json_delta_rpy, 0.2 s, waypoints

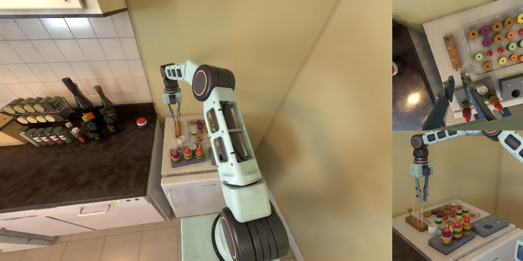R 644 178 188, -1 0 -100, 0 -100 0, 21. Base. Camera 1 126 718, 69 -8 -72, -12 -99 0

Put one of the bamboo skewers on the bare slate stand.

{"arm": {"position": {"x": 7.8, "y": 0.3, "z": -13.7}, "rotation": {"roll": 0.1, "pitch": -0.7, "yaw": 0.0}}, "base": {"forward": -0.2, "left": -0.3, "turn_left": 0.0}}
